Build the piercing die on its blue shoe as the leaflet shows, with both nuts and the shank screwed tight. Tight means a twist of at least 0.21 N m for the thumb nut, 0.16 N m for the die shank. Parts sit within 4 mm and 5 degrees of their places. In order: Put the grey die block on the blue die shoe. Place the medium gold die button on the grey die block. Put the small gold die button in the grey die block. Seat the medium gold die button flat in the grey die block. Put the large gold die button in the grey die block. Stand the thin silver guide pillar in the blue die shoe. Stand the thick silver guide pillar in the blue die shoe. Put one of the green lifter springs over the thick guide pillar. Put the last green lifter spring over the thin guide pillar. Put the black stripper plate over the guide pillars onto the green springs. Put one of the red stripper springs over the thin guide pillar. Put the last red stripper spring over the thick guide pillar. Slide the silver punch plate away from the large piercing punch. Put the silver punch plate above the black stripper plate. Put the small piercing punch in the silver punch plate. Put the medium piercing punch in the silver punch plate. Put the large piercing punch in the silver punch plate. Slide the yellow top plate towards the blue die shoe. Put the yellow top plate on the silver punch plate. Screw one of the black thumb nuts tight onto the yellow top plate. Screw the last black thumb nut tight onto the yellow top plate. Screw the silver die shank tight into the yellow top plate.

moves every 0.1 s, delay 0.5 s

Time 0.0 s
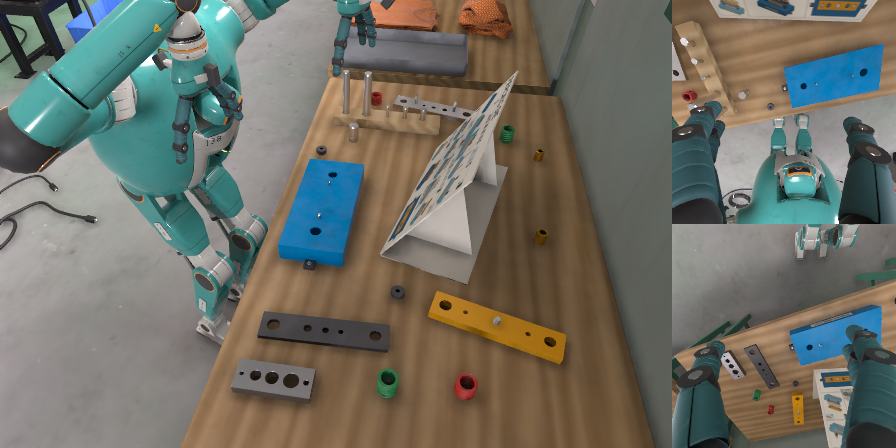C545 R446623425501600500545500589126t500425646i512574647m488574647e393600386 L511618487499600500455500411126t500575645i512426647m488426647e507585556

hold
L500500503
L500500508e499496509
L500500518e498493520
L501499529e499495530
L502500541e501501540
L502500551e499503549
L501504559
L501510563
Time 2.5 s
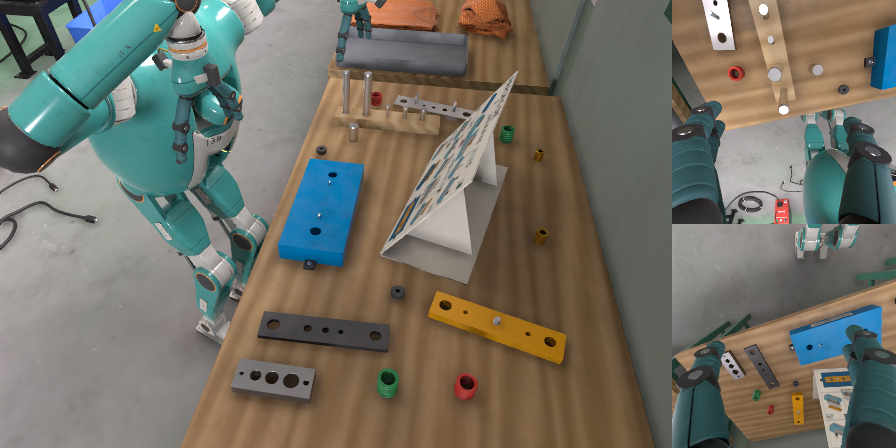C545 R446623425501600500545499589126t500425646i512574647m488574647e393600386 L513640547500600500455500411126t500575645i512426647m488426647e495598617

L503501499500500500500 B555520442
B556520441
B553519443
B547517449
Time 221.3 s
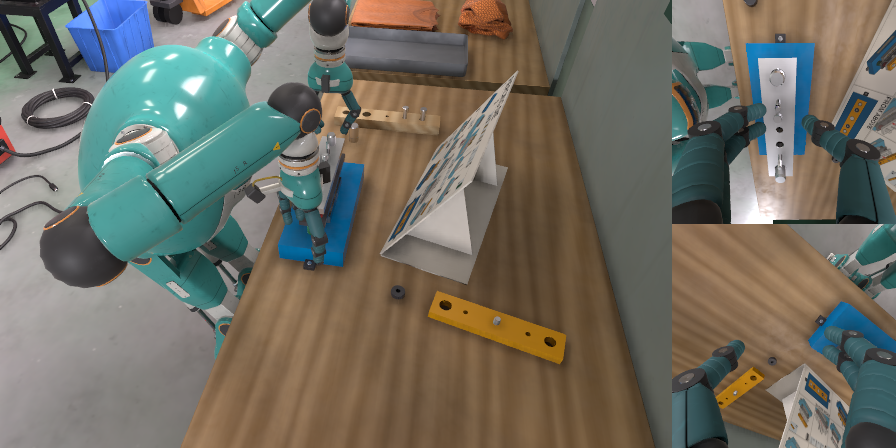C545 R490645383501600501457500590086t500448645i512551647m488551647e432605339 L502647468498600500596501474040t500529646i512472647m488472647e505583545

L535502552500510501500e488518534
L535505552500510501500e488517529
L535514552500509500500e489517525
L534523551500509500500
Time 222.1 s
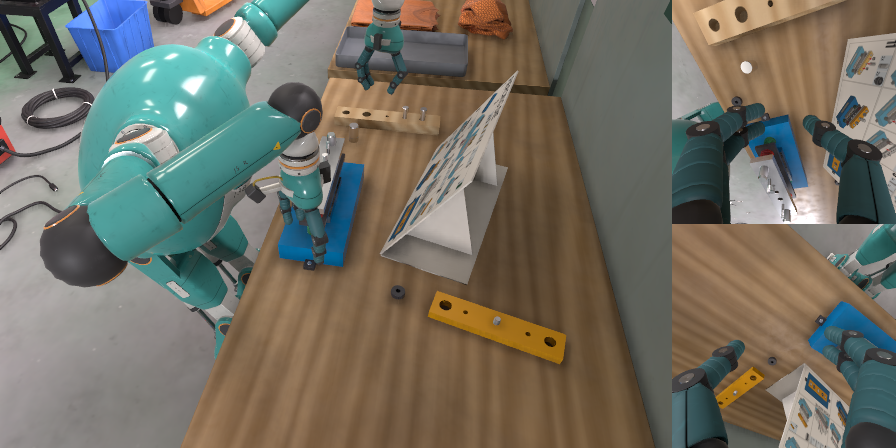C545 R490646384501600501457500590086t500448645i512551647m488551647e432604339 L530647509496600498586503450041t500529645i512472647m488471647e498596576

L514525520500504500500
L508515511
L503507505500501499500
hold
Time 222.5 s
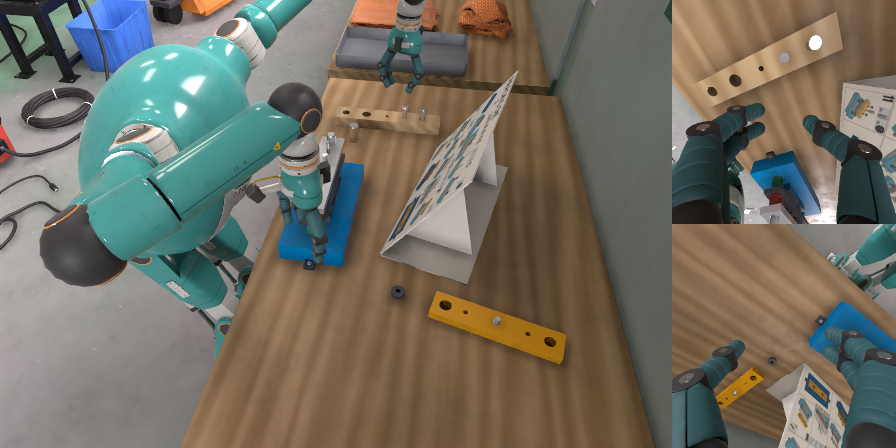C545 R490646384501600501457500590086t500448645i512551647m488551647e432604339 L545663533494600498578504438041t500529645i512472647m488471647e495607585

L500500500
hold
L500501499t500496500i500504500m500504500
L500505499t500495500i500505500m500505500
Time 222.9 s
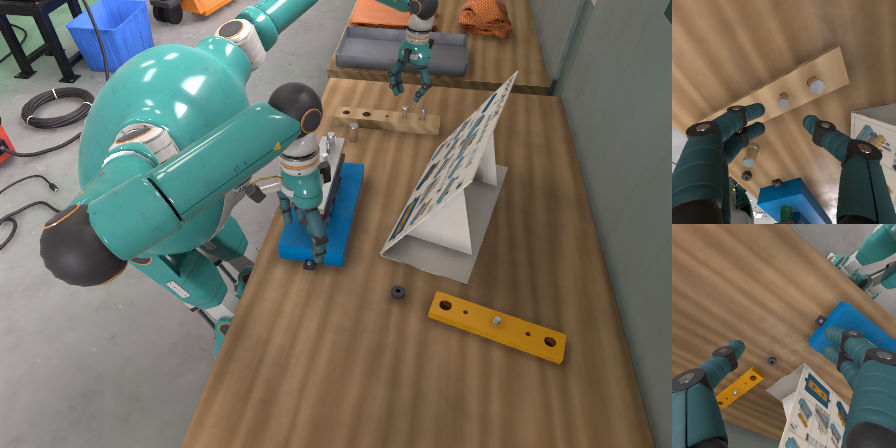C545 R490645384501600501457500590086t500448645i512551647m488551647e432604339 L551672540493600498575504434041t500529645i512472647m488471647e495609586

L500511500i500505500m500505500
L500517500t500495500i500505500m500505500e502502499
L500521499t500495500i500505500m500505500e503502498
L500518499i500505500m500505500
L500513500t500495500i500505500m500505500
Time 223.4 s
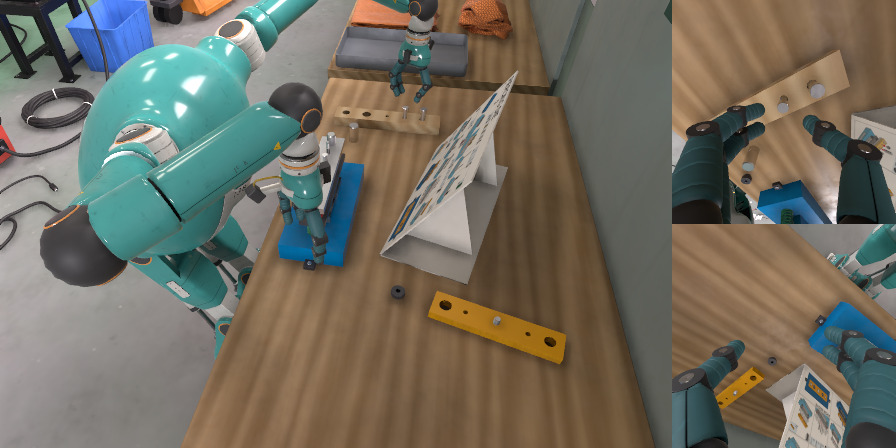C545 R490645383501600501457500590086t500448645i512551647m488551647e432604339 L551673541494600498575503433038t500528645i512473647m488473647e495610586

L500507500t500495500i500505500m500505500
Li500505500m500505500
Lt500495500i500505500m500505500
Lt500495500i500505500m500505500
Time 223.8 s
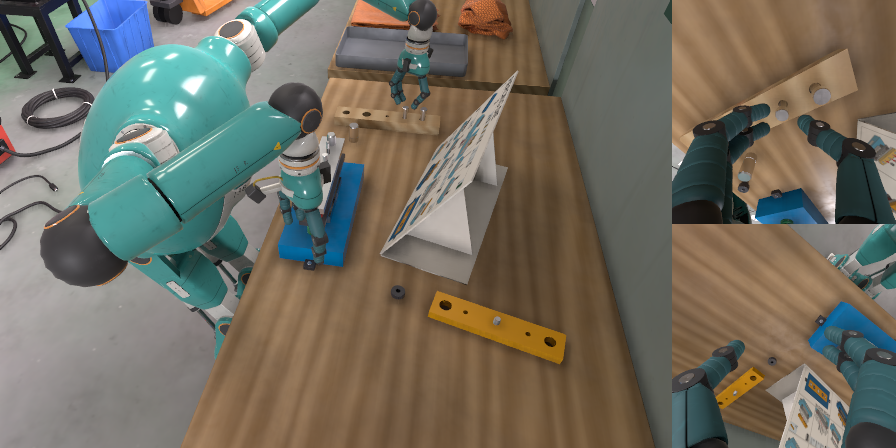C545 R490646384501600501457500590086t500448645i512551647m488551647e432604339 L551680540494600498575503433028t500523645i512478647m488478647e496610586

Li500505500m500505500
Lt500495500i500505500m500505500
Lt500499499i500501499m500501499
Lt500495498i500503498m500503498
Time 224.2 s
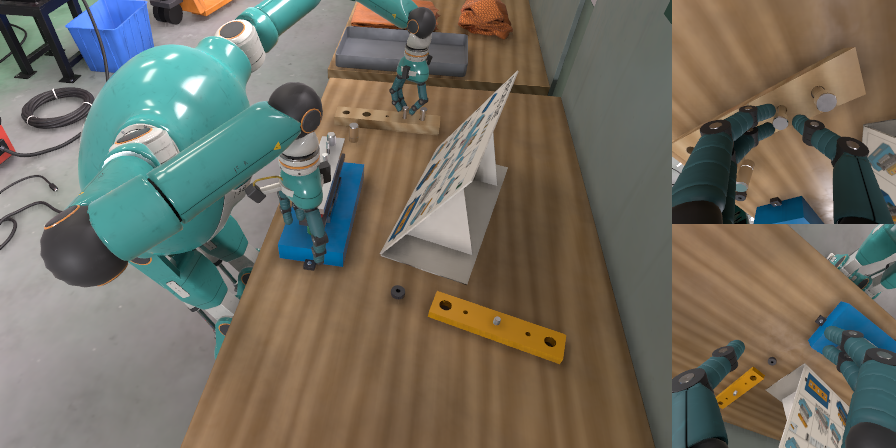C545 R490645384501600501457500590086t500448645i512551647m488551647e432604339 L551683540494600498575503433016t500517645i512484647m488483647e496611586

Lt500492496i500505497m500506497
Lt500491496i500506497
Li500506498
Lm500506498
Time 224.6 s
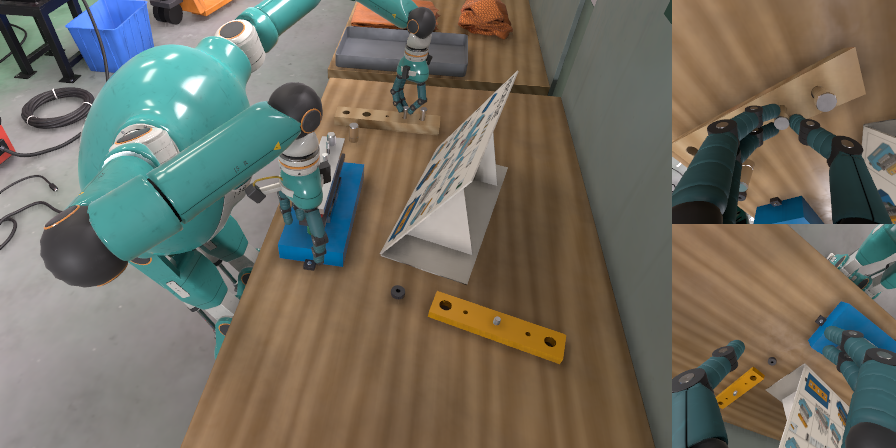C545 R490645383501600501457500590086t500448645i512551647m488551647e432604339 L551683540494600498575503433009t500513646i512488647m488488647e496611586

hold
Lt500493497
hold
L500496500
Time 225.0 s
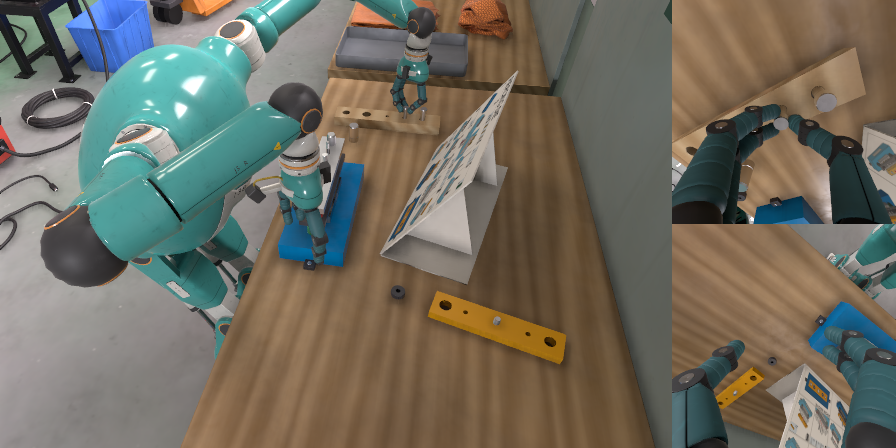C545 R490645384501600501457500590086t500448645i512551647m488551647e432604339 L551683540494600498575503433007t500512645i512488646m488488646e496611586

L500490500
L500480500
L499471499
L497463495
L494458490500499501500
L490454482500498501500
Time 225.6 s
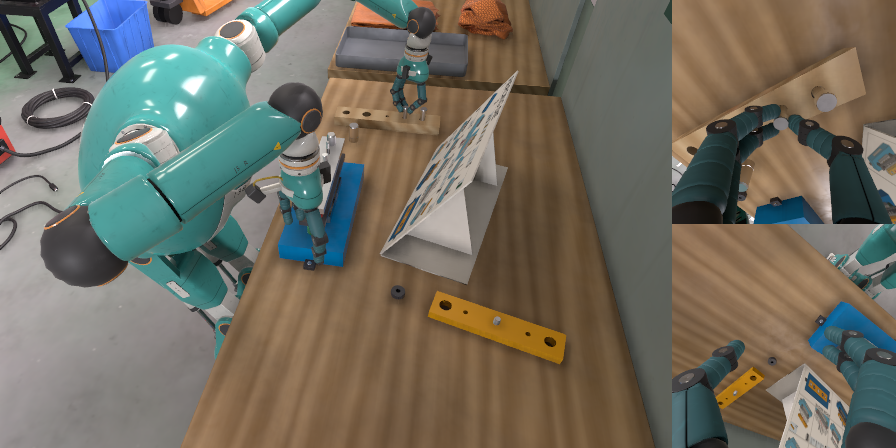C545 R490646384501600501457500590086t500448645i512551647m488551647e432604339 L551682540494600498575503433007t500512645i512488646m488488646e496611586

L486454473500497500500e502483490
L479457464500496500500e503481487
L475460456500495501500e506481483
L472469450500494501500e509483480
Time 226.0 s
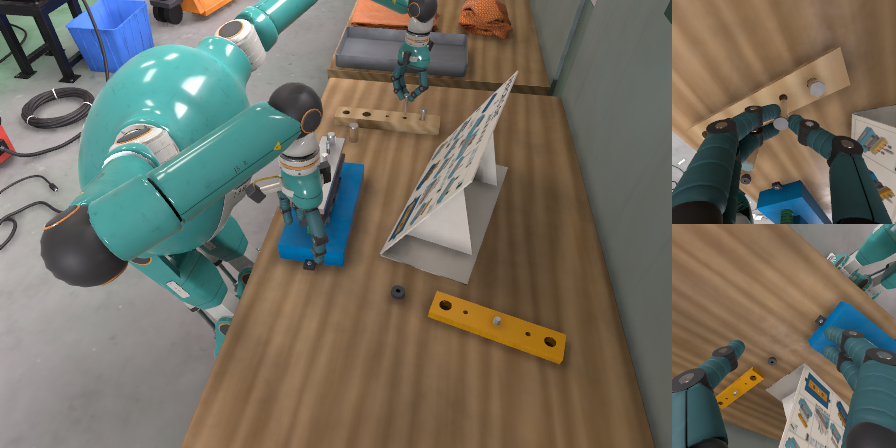C545 R490645384501600501457500590086t500448645i512551647m488551647e432604339 L550669539494600498575503434007t500512645i512488646m488488646e494607585

L470477446500494500500e510482477
L469488446500494500500e511484474
L469494445499494500500e512485471
L469499445499494501500e512486469
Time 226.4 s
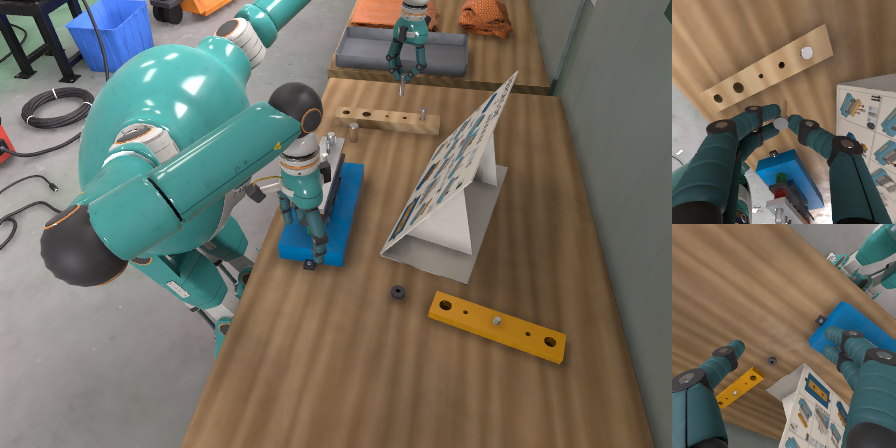C545 R490646384501600501457500590086t500448645i512551647m488551647e432604339 L544652529494600498577503437007t500512645i512488646m488488646e495602582

L469499445499494501500e511484464
L469500446500494501500e510485461
L469500446500494500500e508485458
L469500446499494500500e506486456
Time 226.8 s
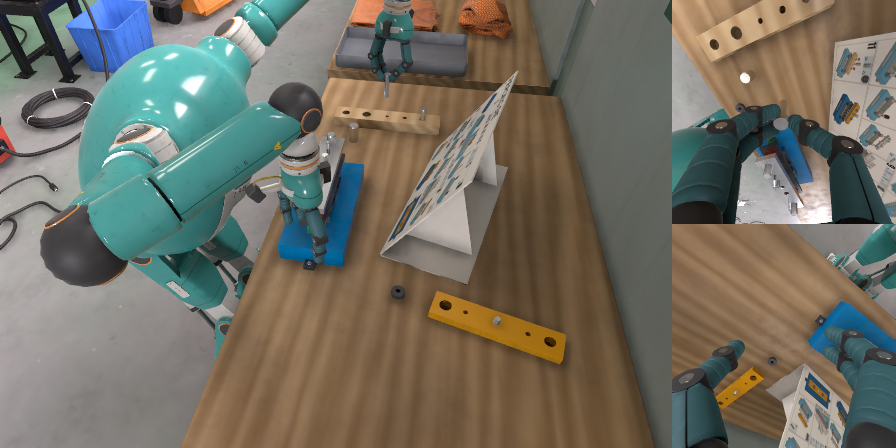C545 R490646384501600501457500590086t500448645i512551647m488551647e432605339 L530641503495600498583503445007t500512645i512488646m488488646e501593569

L470500448499495500500e503487454
L474500454499495500500e500489458
L478501461499495500500e498491463
L483505470
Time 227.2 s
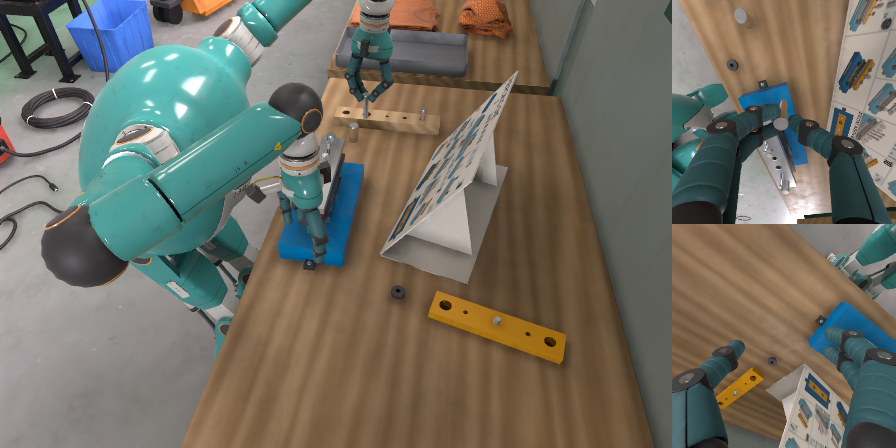C545 R490646384501600501457500590086t500448645i512551647m488551647e432605339 L516641479494600498588504453007t500512645i512488646m488488646e505586551

L487510478499498500500
L493512488
L497510495
L499506498500500501500
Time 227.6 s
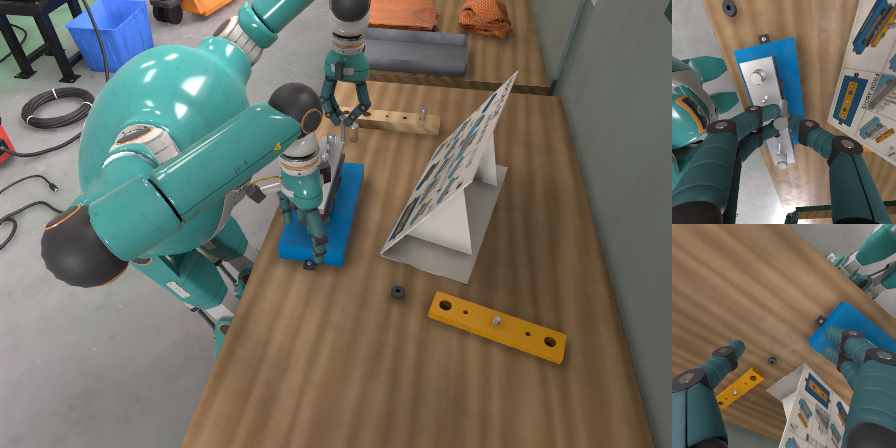C545 R490646383501600501457500590086t500448645i512551647m488551647e432605339 L505641460495600497591504459007t500512645i512488646m488488646e506582536

hold
hold
hold
L497502502
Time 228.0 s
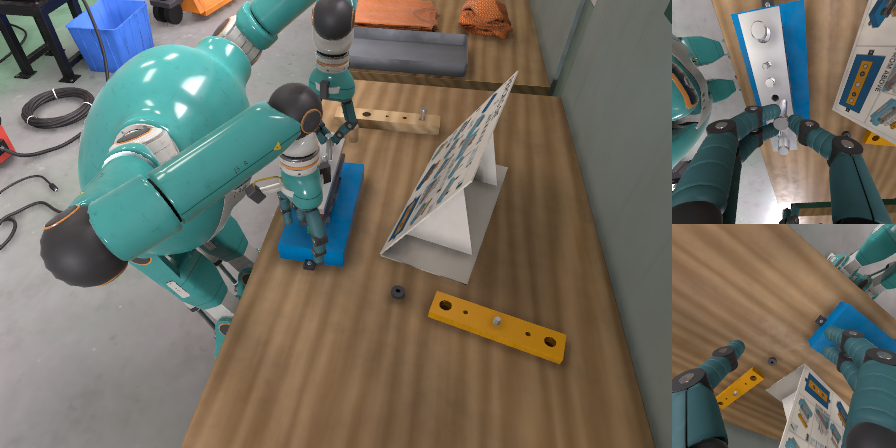C545 R490646383501600501457500590086t500448645i512551647m488551647e432604339 L499644450495600496593503463007t500512645i512488646m488488646e506581526

L494506503501500500500
L493509503502500500500
L493510503502500500500
L496509502
L499508500
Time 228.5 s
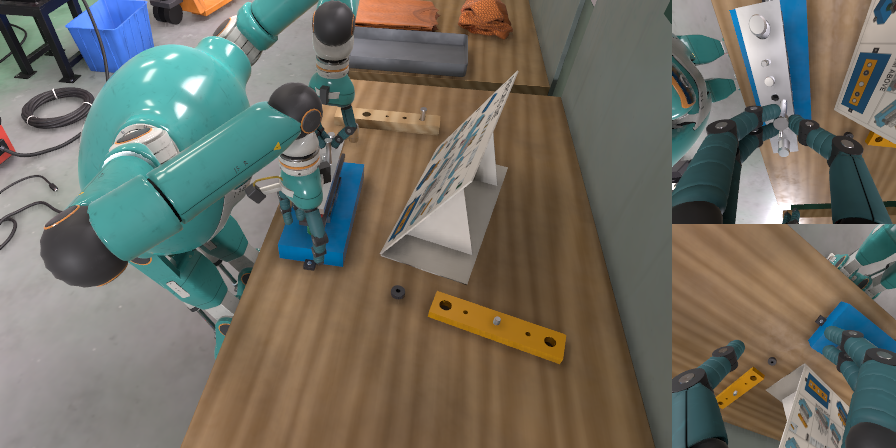C545 R490646383501600501457500590086t500448645i512551647m488551647e432604339 L499646449494600497593504463007t500512645i512488646m488488646e506581526

L500505500
hold
Lt500494498i500506498m500507497
hold
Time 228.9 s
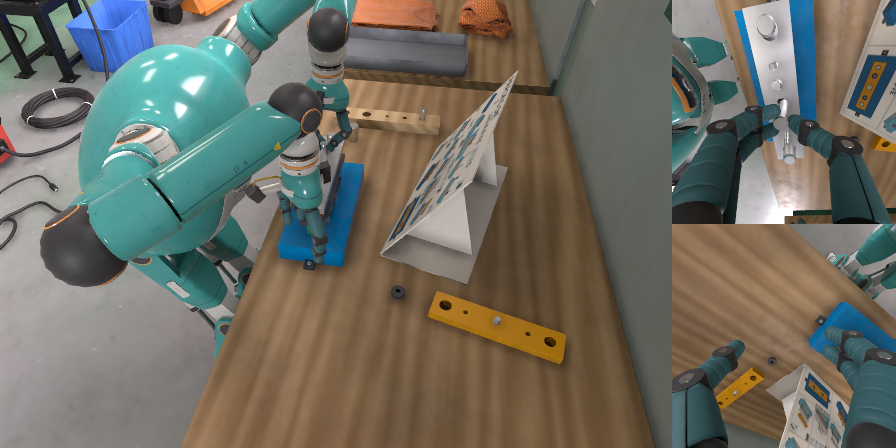C545 R490646383501600501457500590086t500448645i512551647m488551647e432604339 L496649451494600499593505463007t500512645i512488646m488488646e506582525

hold
L500502501
L500500500
L500498500
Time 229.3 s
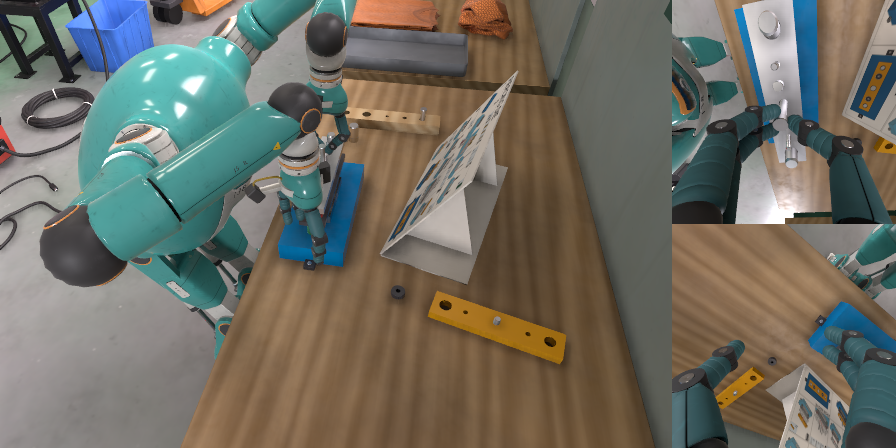C545 R490645383501600501457500590086t500448645i512551647m488551647e432604339 L496651451494600498593505463006t500512644i512489646m488488646e507582525

L500497500
L499497500
hold
L499501500
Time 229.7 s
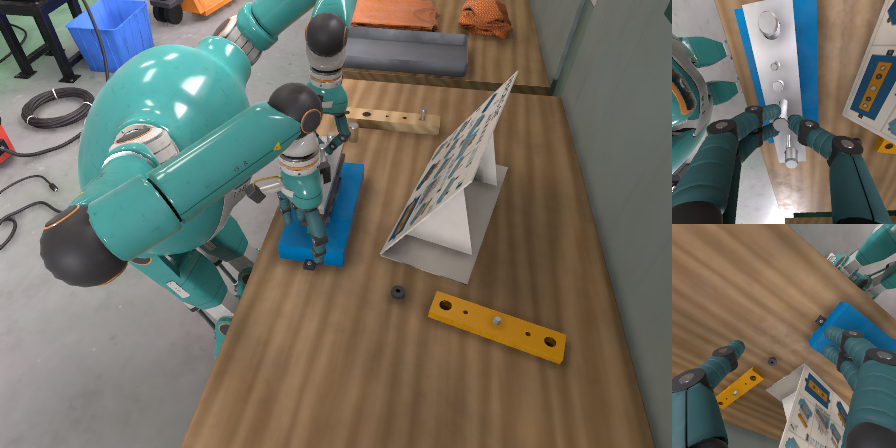C545 R490646384501600501457500590086t500448645i512551647m488551647e432604339 L496651451494600499593505463006t500512645i512489646m488488646e507582525

L500503499
L500505500
L500505500
hold
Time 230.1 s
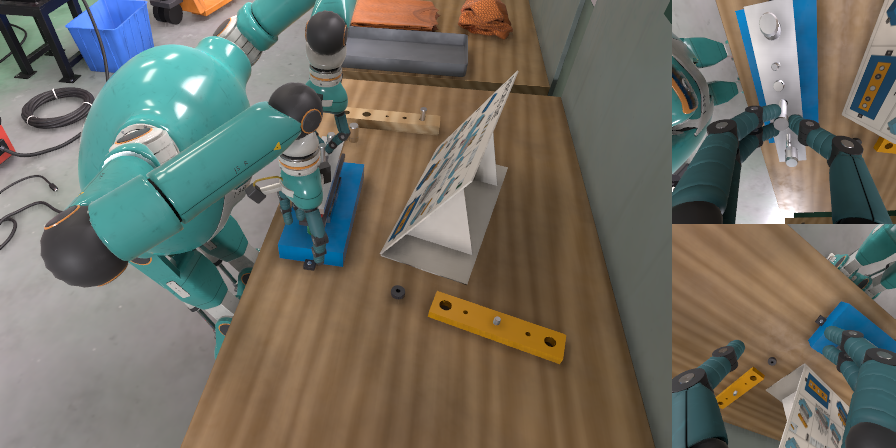C545 R490646384501600501457500590086t500448645i512551647m488551647e432604339 L496650451494600499593505463007t500512645i512489646m488488646e506582525

hold
L500502501
L500500501
L500497500
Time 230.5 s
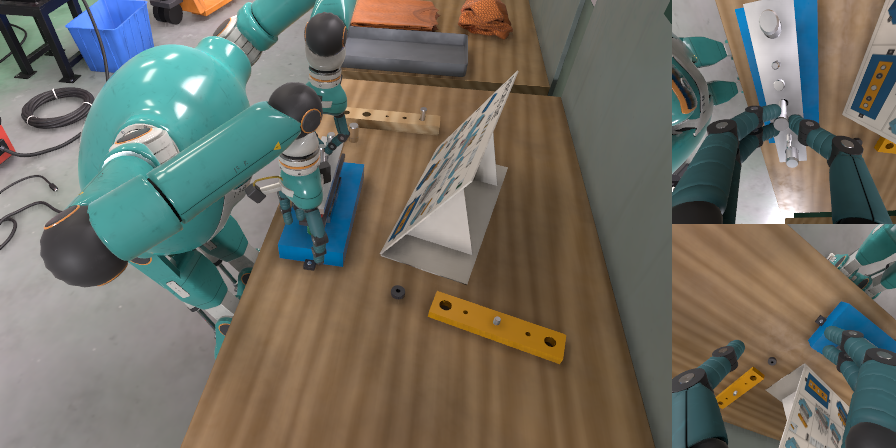C545 R490645383501600501457500590086t500448645i512551647m488551647e432604339 L495651451494600499593505463007t500512645i512489646m488488646e507582525

L501495500
L501495500
L502496500
hold
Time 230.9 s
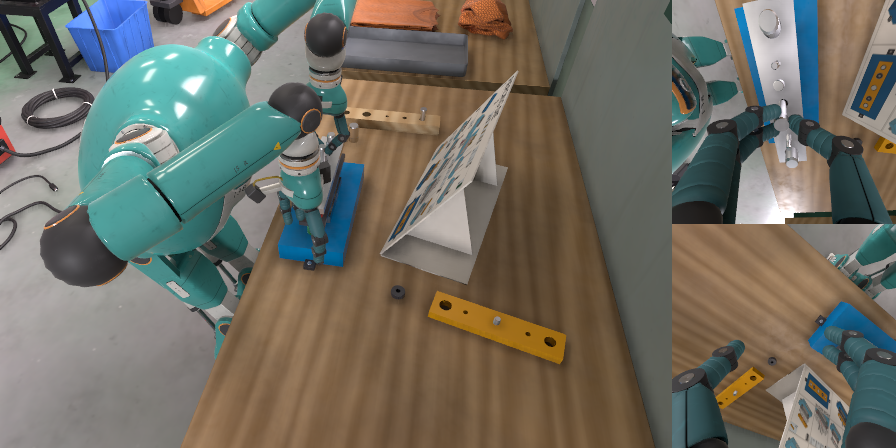C545 R490646384501600501457500590086t500448645i512551647m488551647e432604339 L495651451494600499593505463006t500512645i512489646m488489646e507582525

hold
hold
L500503500
L500505500
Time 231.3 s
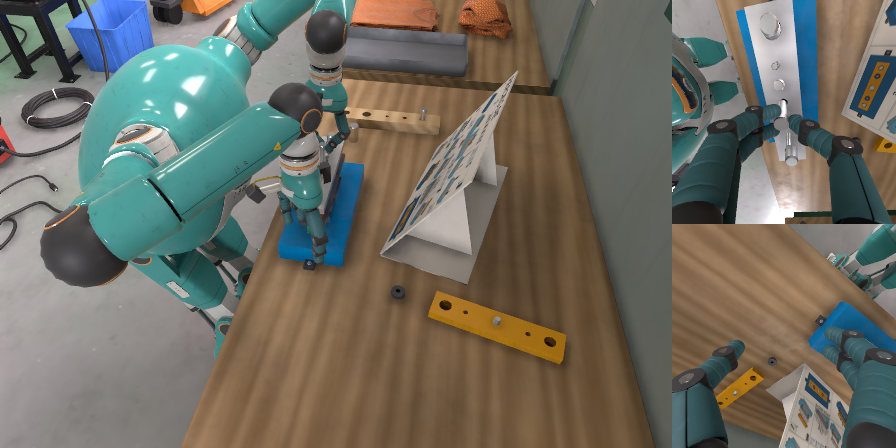C545 R490645383501600501457500590086t500448645i512551647m488551647e432604339 L496649451494600499593505463007t500512645i512489646m488488646e506582525

L500506500t500492497m500505499
L500505500
L500504500
L500504500
hold
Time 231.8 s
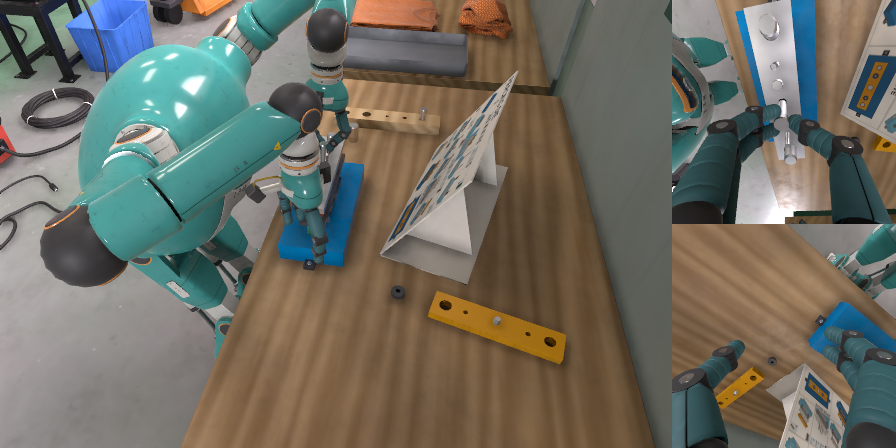C545 R490645384501600501457500590086t500448645i512551647m488551647e432604339 L496650451494600499593505463007t500512645i512489646m488488646e507582525

hold
hold
L499504500501500498500
L498509500502500496500t500493497m500507497
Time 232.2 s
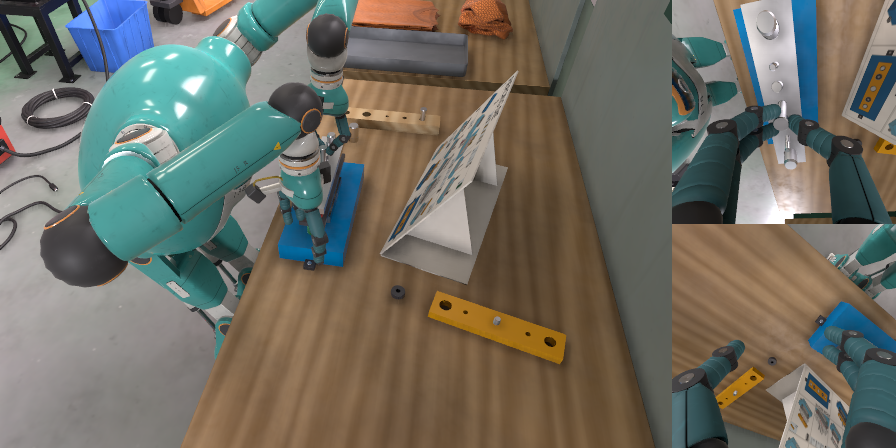C545 R490645383501600501457500590086t500448645i512551647m488551647e432604339 L496652451494600499593505463007t500512645i512489646m488488646e507583525

L498515499e498498492
L499519499
L500517500
L501512501
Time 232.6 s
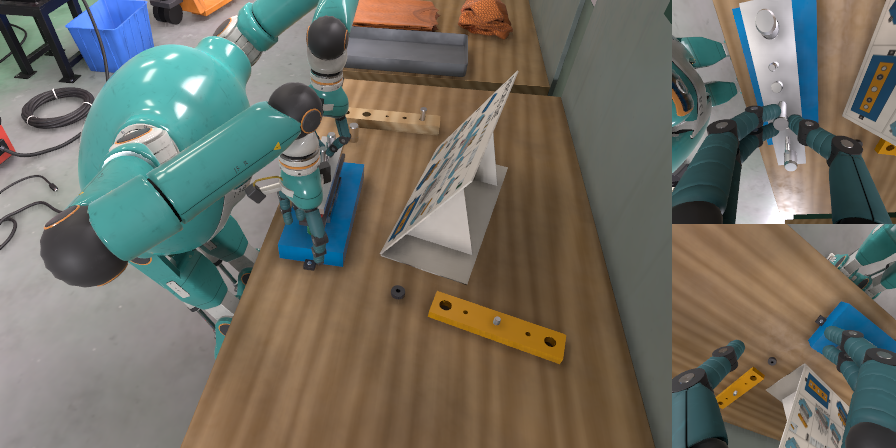C545 R490645383501600501457500590086t500448645i512551647m488551647e432604339 L496652451494600499593505463007t500512645i512489646m488488646e507583525

L500506500
hold
hold
hold
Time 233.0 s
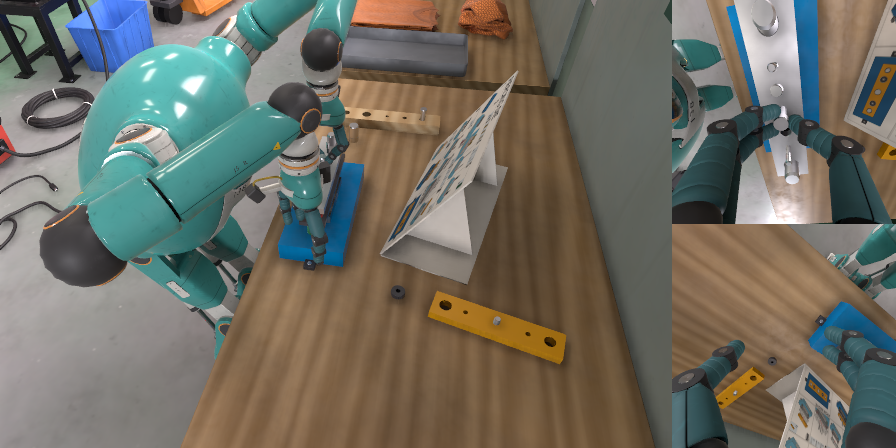C545 R490645383501600501457500590086t500448645i512551647m488551647e432604339 L495659450498600501593502463007t500512645i512489646m488488646e507583522

Lt500496499i500503499m500503499
L501501501t500501500i500501500m500501500
Lt500502500i500498500m500499500
Lt500503500i500497500m500497500
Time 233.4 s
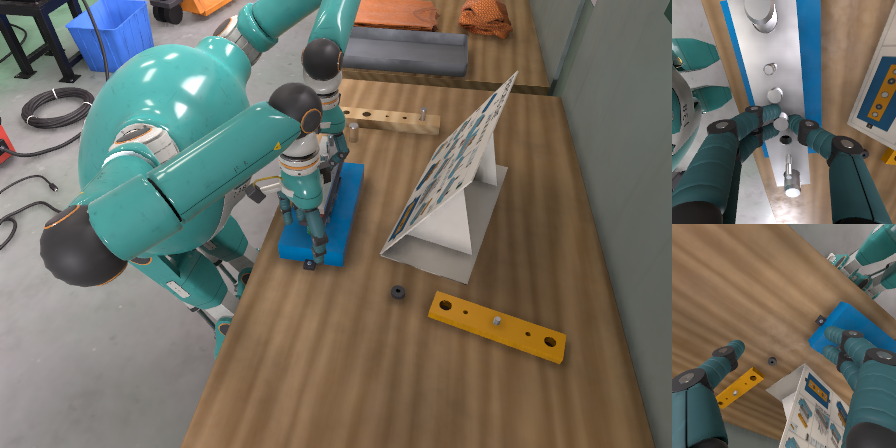C545 R490646384501600501457500590086t500448645i512551647m488551647e432604339 L496662451498600501593502463007t500512645i512489646m488488646e508584521

Lt500504500i500496500m500496500
Lt500509500i500491500m500491500
Lt500511501i500489500m500490500
Lt500511501i500489500m500490500
Lt500508501i500493500m500494500
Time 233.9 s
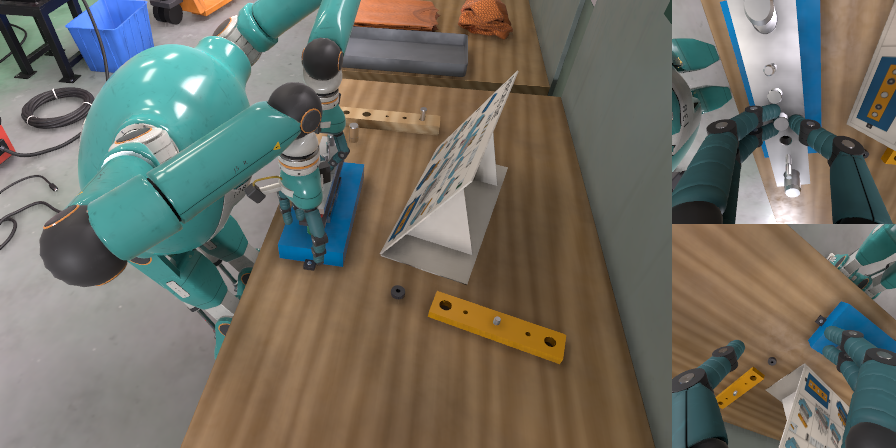C545 R490645384501600501457500590086t500448645i512551647m488551647e432604339 L496662451498600500593502463009t500514645i512488647m488487647e508584522

L500498499t500506501i500499500m500499500
L500494499t500501500i500502500m500502500
L500490501t500497500m500503500
L500489502i500502500
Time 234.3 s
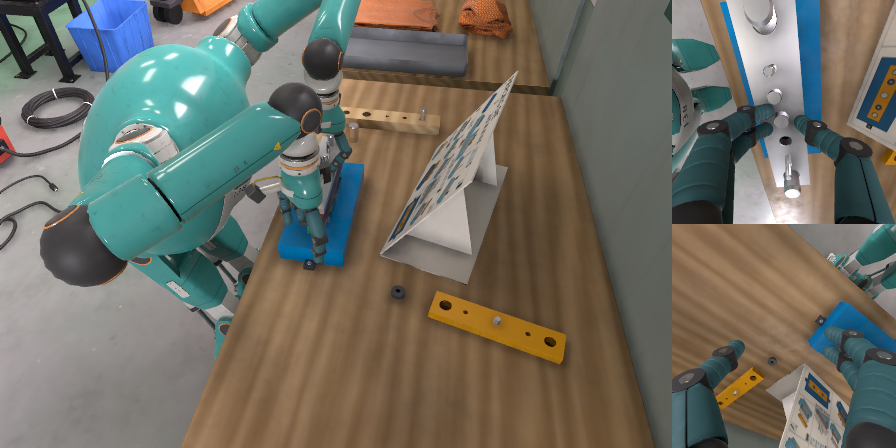C545 R490645384501600501457500590086t500448645i512551647m488551647e432604339 L496662451498600501593502463025t500521645i512479646m488479646e508584522

L501491506500500499500t500497500
L503495511
L503499513
L503502514
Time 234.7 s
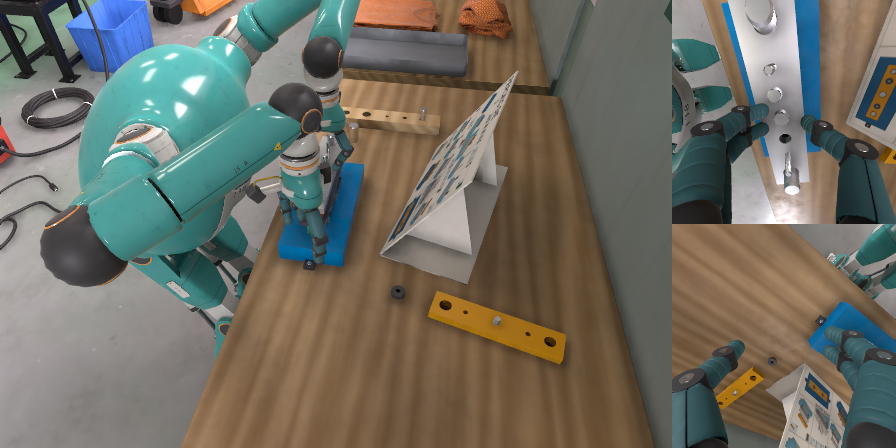C545 R490646383501600501457500590086t500448645i512551647m488551647e432604339 L496659451498600501593502463032t500526646i512477646m488477646e507583522

L502504510500500499500
L501507505
L501508501
L501508500
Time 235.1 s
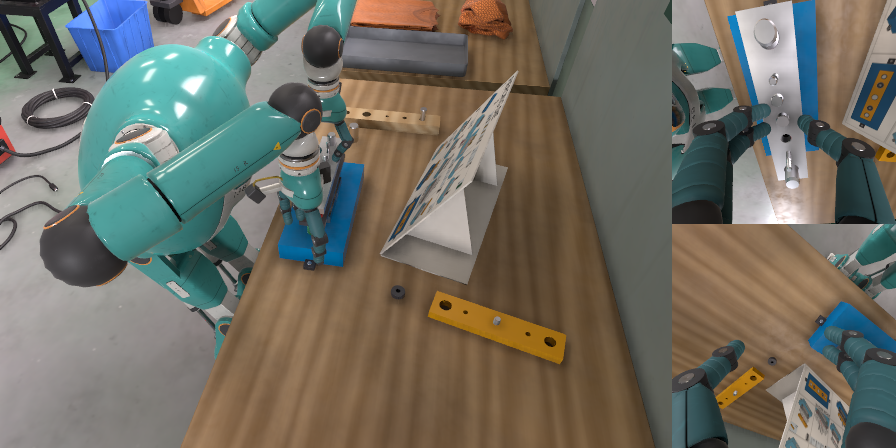C545 R490645383501600501457500590086t500448645i512551647m488551647e432604339 L496657454499600500593501463028t500523646i512478646m488478646e507582525

L500505500
hold
hold
L502500499
